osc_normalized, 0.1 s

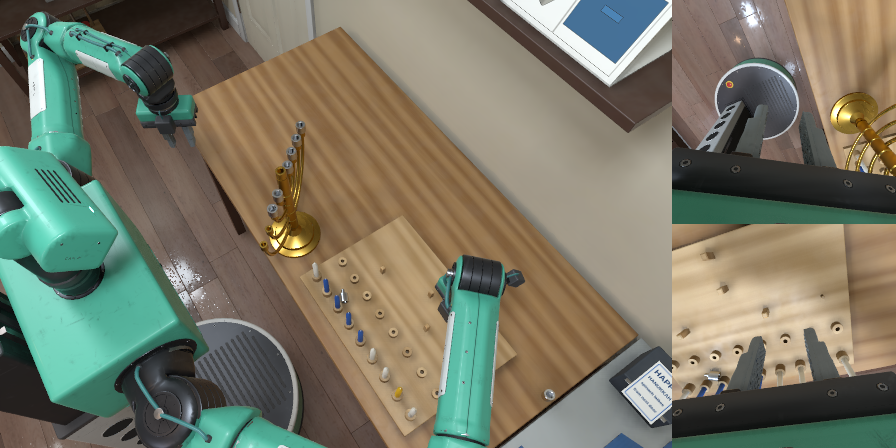R 571 -363 183, -1 0 -100, -14 -99 0, 41. L 326 289 282, 0 0 -100, 83 -56 0, 34. Base. Camera 226 -487 1146, 26 40 -88, 81 -58 -3

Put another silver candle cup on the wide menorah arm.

[0.069, -0.129, -0.049, 0.001, -0.003, -0.026, 0.31, 0.000, 0.000, 0.000, 0.000, 0.000, 0.000, 0.39, 0.000, 0.000, 0.000]
